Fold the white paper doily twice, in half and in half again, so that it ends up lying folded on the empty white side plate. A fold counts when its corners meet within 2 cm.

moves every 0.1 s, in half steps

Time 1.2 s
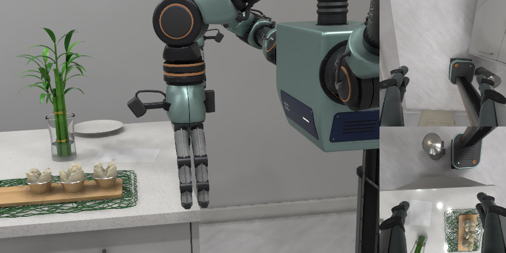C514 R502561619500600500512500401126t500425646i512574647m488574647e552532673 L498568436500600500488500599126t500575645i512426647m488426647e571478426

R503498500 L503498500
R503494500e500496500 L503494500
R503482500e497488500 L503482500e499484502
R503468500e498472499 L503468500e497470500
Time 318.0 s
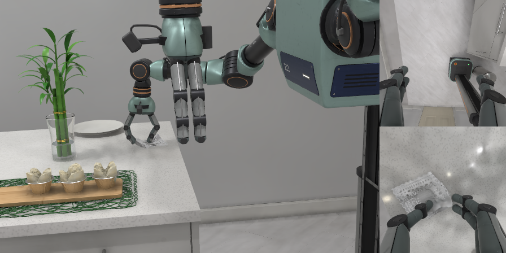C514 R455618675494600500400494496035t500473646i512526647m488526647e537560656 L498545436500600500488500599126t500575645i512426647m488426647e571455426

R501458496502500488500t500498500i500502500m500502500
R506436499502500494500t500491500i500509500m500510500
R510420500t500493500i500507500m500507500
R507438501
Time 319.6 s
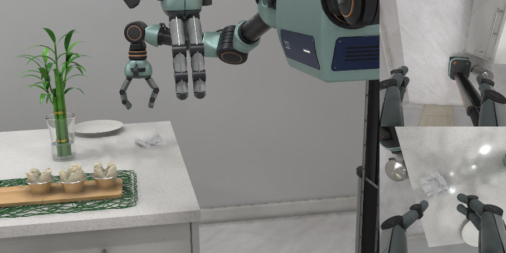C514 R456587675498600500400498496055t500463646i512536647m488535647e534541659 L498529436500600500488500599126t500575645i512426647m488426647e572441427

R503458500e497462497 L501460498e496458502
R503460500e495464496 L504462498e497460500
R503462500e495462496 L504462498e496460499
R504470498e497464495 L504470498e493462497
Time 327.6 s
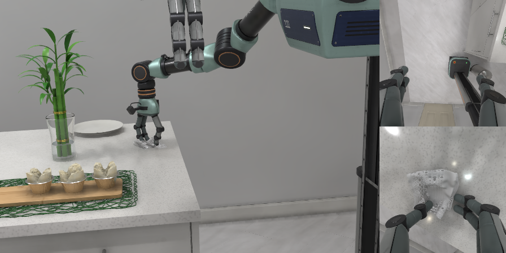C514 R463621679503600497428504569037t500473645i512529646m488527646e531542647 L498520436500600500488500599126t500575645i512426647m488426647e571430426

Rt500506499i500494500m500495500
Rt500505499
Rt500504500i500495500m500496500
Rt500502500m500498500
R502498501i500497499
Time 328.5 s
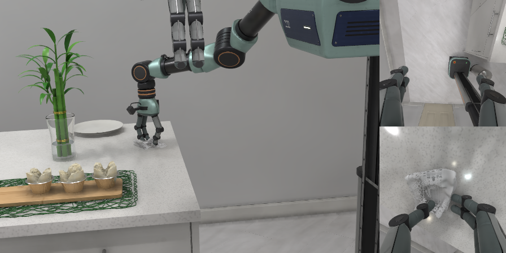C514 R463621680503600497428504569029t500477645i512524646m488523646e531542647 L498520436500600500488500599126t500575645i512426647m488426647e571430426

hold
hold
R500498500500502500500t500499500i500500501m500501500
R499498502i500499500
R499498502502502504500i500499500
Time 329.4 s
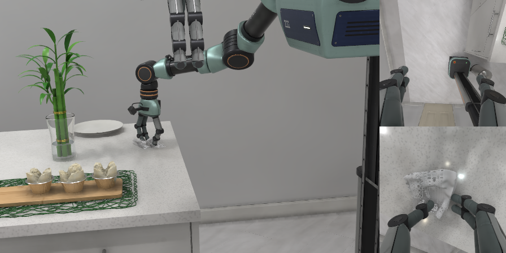C514 R463621680494600506429492570032t500475645i512524647m488524647e539544650 L498520436500600500488500599126t500575645i512426647m488426647e571430426

R506498499519500521500t500497500i500502500m500501500
R503496500522500523500i500501500
R504496498525500526500t500496501i500502500m500502500
R505496497526500529500i500501500
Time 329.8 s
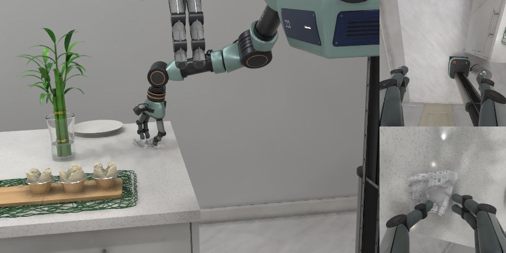C514 R463620680479595522432469567035t500473645i512526647m488525647e551544654 L498520436500600500488500599126t500575645i512426647m488426647e571430426

R508496496526500529500t500496501i500502500m500502500
R508496496526500529500t500496501
R505498497521500522500t500496501
Rt500496501
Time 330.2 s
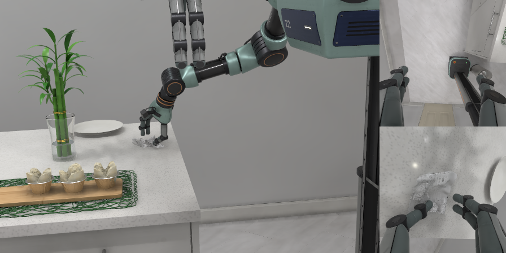C514 R463618679462584538440446559037t500472645i512527647m488527647e561544656 L498520436500600500488500599126t500575645i512426647m488426647e571430426

hold
Rt500496501
hold
R503502503502496504500t500494501i500501500m500501500
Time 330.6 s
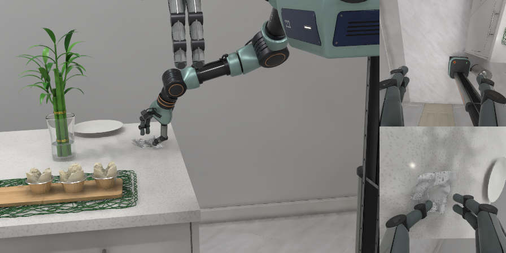C514 R463618679461583539441445559038t500472645i512527647m488527647e562544655 L498520436500600500488500599126t500575645i512426647m488426647e571430426

R503500500505488507500
R503500500507484508500t500493501i500502500m500502500
R502500501507482508500t500493501m500502500
R502500501505478507500
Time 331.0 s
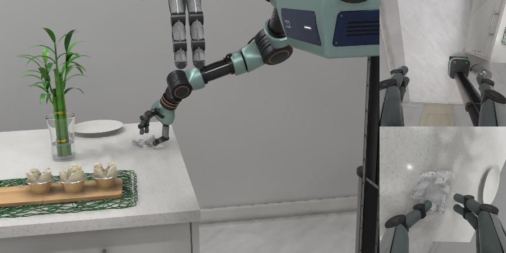C514 R463617679453580537438440550041t500470645i512529647m488529647e565542657 L498520436500600500488500599126t500575645i512426647m488426647e571430426

R500502500503470503500
R500502500500466500500t500494501
R500502500500464500500
R501504498500464500500
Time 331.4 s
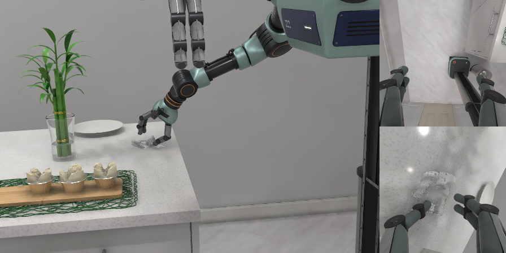C514 R462617678445579526428439533043t500469645i512529647m488529647e566537661 L498520436500600500488500599126t500575645i512426647m488426647e571430426

R501504498500464500500
R503502500500464500500
R502502501499466502500
R500502500500464503500
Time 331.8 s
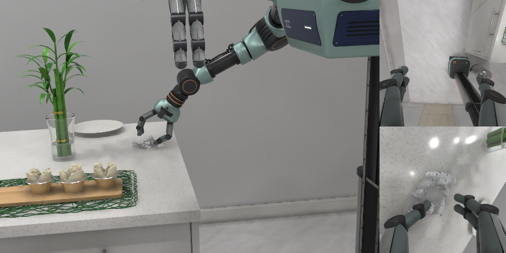C514 R462617676440579512422439516043t500469645i512529647m488529647e566532664 L498520436500600500488500599126t500575645i512426647m488426647e571430426

R503502500502464501500t500495501
R503502500502464501500
R503502500500466500500
R503502500500464500500
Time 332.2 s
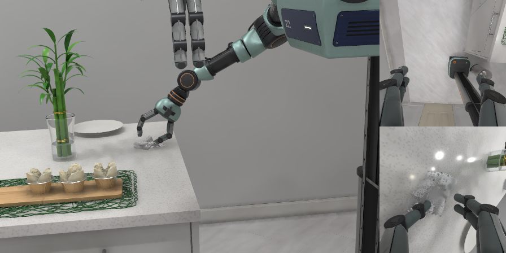C514 R462617675439579495421439493043t500469645i512529647m488529647e565531665 L498520436500600500488500599126t500575645i512426647m488426647e571430426

R501502498500464500500
R503502497502464501500
R503502497502464501500
R501504496501470496500t500499501i500499500m500499500
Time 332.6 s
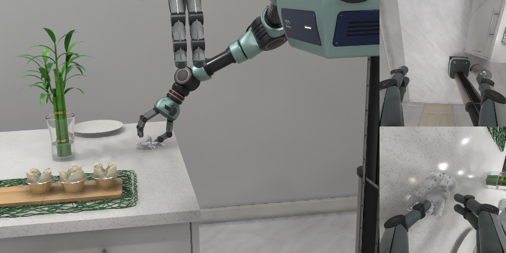C514 R462617674443579479426439472043t500469646i512529647m488529647e562533664 L498520436500600500488500599126t500575645i512426647m488426647e571430426

R498506496504486485500
R495506496510496475500t500502500i500497500m500498500
R494508495515498469500t500499500i500499500m500499500
R494508495516500467500t500499500
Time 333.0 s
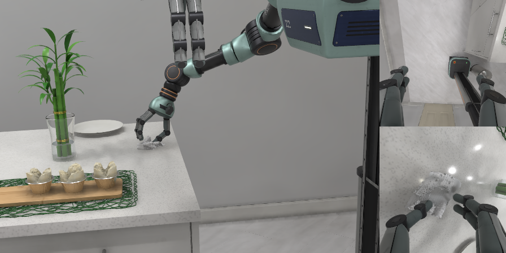C514 R462619674458589481419454464038t500472645i512528647m488528647e556537661 L498520436500600500488500599126t500575645i512426647m488426647e571430426

R494508495516500467500
R495506496514500470500t500497501
R497506497511502473500
R498506499507502482500t500496501
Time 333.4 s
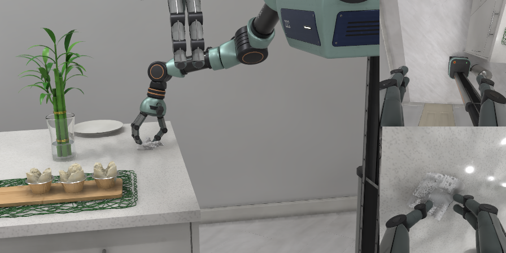C514 R461620673477597490412474461038t500472645i512528647m488528647e546542654 L498520436500600500488500599126t500575645i512426647m488426647e571430426

R503504500503500493500
Rt500496501i500501500
R504502501t500496501
Rt500495501
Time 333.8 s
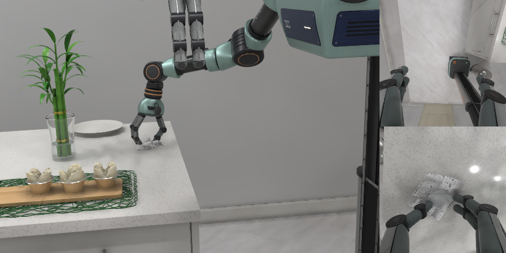C514 R460620673482598492410480460038t500472645i512527647m488528647e544543653 L498520436500600500488500599126t500575645i512426647m488426647e571430426

R503504500501500496500t500496501
R503506500503500490500
R500506497504508488500
R500506497502524494500
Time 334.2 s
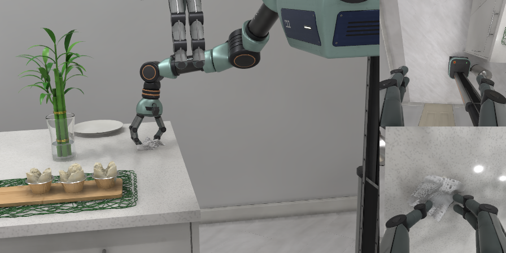C514 R460621673488599495408486462038t500472645i512527646m488528647e541544651 L498520436500600500488500599126t500575645i512426647m488426647e571430426

R503504497501534498500t500496501
R505504497500536500500t500496501
R504504495500538500500
R504504495499538502500i500502500
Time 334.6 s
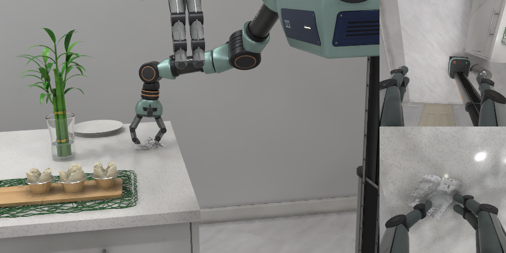C514 R460621673488599499402488487040t500471646i512528647m488528647e542545651 L498520436500600500488500599126t500575645i512426647m488426647e571430426

R504504495499538502500
R504504495497538500500i500501500
R505504494497538500500i500499500
R505504494500538500500t500498501
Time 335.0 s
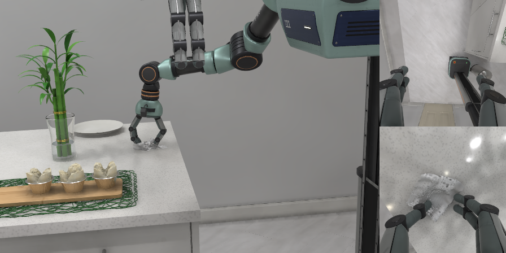C514 R460621672488599501401487511041t500470646i512529646m488528647e543545651 L498520436500600500488500599126t500575645i512426647m488426647e571430426

R507504495500538500500
R507504495499538502500
R507504495499538502500t500498500
R508504493499538502500t500498500
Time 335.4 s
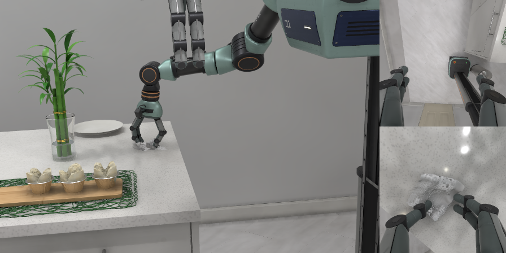C514 R461621671489599506410487541040t500470646i512528646m488528647e544546650 L498520436500600500488500599126t500575645i512426647m488426647e571430426

R509504495500538500500
R509504495500538500500
R509504495499538502500t500498501
R511504493499538502500
